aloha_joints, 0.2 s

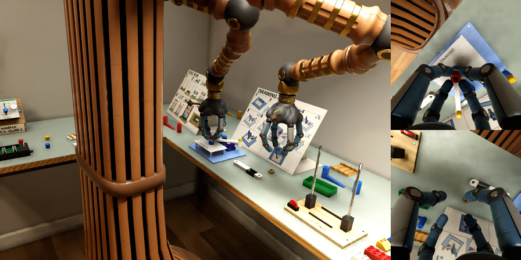R joints 59 76 -128 126 55 -70 14, 443 -232 149, 0 0 -100, 44 90 0, 60, tips 0 -40 179, 39 0 179, 0 40 179, -40 0 179. L joints -72 82 141 123 132 55 18, 395 116 88, 1 0 -100, 7 100 0, 25, tips 0 23 179, 22 0 179, 0 -22 179, -22 0 179. Torso joints 529. Base. Camera -525 -964 652, 57 74 -36, 80 -59 4
[-1.262, 1.423, 2.464, 2.139, 2.297, 0.963, 0.310, 0.13, 0.000, 0.023, 0.179, 0.022, 0.000, 0.179, 0.000, -0.022, 0.179, -0.022, 0.000, 0.179, 1.035, 1.333, -2.231, 2.202, 0.952, -1.226, 0.250, 0.31, 0.000, -0.040, 0.179, 0.039, 0.000, 0.179, 0.000, 0.040, 0.179, -0.040, 0.000, 0.179, 0.529, 0.000, 0.000, 0.000]

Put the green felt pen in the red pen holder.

[-1.262, 1.423, 2.464, 2.139, 2.297, 0.963, 0.310, 0.18, 0.000, 0.028, 0.179, 0.027, 0.000, 0.179, 0.000, -0.027, 0.179, -0.027, 0.000, 0.180, 1.035, 1.333, -2.231, 2.203, 0.952, -1.226, 0.250, 0.31, 0.000, -0.040, 0.179, 0.040, 0.000, 0.179, 0.000, 0.040, 0.179, -0.040, 0.000, 0.178, 0.529, 0.000, 0.000, 0.000]
